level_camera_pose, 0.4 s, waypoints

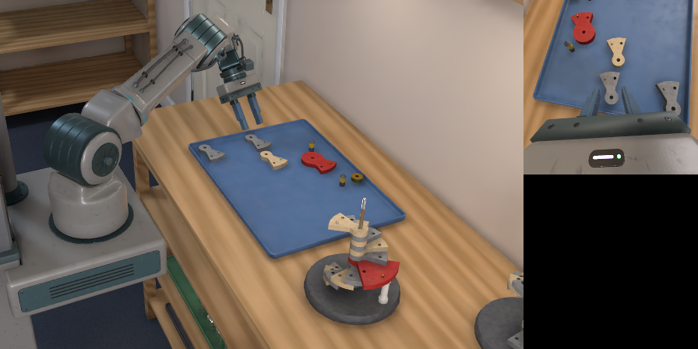R 6 960 1676, 38 82 -44, -76 0 -65, 40. Base. Camera 1024, 2 56 83, 100 -3 0
R501740669538582456424500435040 B500500500

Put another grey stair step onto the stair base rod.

R501750669538582457425500434040
